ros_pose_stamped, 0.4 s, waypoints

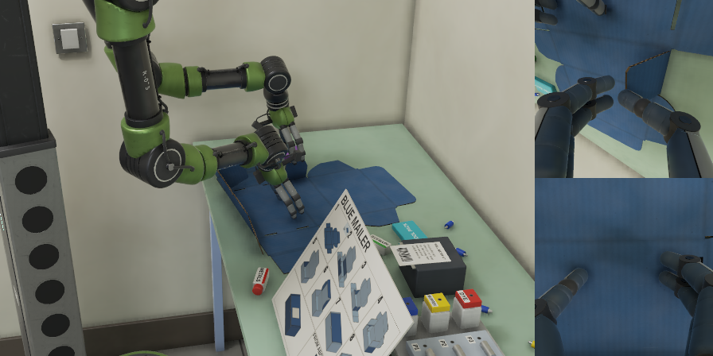R 505 -39 22, 39 -5 -92, -2 -100 5, 77, tips 0 -48 146, 12 46 147, -12 45 147. L 585 76 83, 13 -48 -87, 17 87 -46, 4, tips 0 3 139, 12 -18 147, -12 -18 146. Base. Camera -296 -1551 1043, 39 79 -48, 90 -44 0
right_pose: {position: {x: 0.5048, y: -0.0388, z: 0.0221}, orientation: {x: 0.980, y: -0.005, z: 0.197, w: 0.026}}
right_gripper: {position: 0.0765}
right_thumb: {thumb_x: 0.0000, thumb_y: -0.0481, thumb_z: 0.1456}
right_index: {index_x: 0.0115, index_y: 0.0456, index_z: 0.1466}
right_middle: {middle_x: -0.0115, middle_y: 0.0454, middle_z: 0.1468}
left_pose: {position: {x: 0.5849, y: 0.0761, z: 0.0825}, orientation: {x: 0.067, y: 0.964, z: -0.245, w: 0.082}}
left_gripper: {position: 0.0038}
left_thumb: {thumb_x: 0.0000, thumb_y: 0.0027, thumb_z: 0.1391}
left_index: {index_x: 0.0115, index_y: -0.0181, index_z: 0.1471}
left_middle: {middle_x: -0.0115, middle_y: -0.0182, middle_z: 0.1463}
base: {forward: 0.0000, left: 0.0000, turn_left: 0.000}

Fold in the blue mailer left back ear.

right_pose: {position: {x: 0.5037, y: -0.0392, z: 0.0046}, orientation: {x: 0.981, y: -0.004, z: 0.193, w: 0.025}}
right_gripper: {position: 0.0747}
right_thumb: {thumb_x: 0.0000, thumb_y: -0.0524, thumb_z: 0.1457}
right_index: {index_x: 0.0115, index_y: 0.0465, index_z: 0.1465}
right_middle: {middle_x: -0.0115, middle_y: 0.0337, middle_z: 0.1483}
left_pose: {position: {x: 0.5790, y: 0.0288, z: 0.0416}, orientation: {x: 0.066, y: 0.964, z: -0.247, w: 0.078}}
left_gripper: {position: 0.0300}
left_thumb: {thumb_x: 0.0000, thumb_y: 0.0294, thumb_z: 0.1482}
left_index: {index_x: 0.0115, index_y: -0.0179, index_z: 0.1471}
left_middle: {middle_x: -0.0115, middle_y: -0.0183, middle_z: 0.1464}
base: {forward: 0.0000, left: 0.0001, turn_left: 0.000}
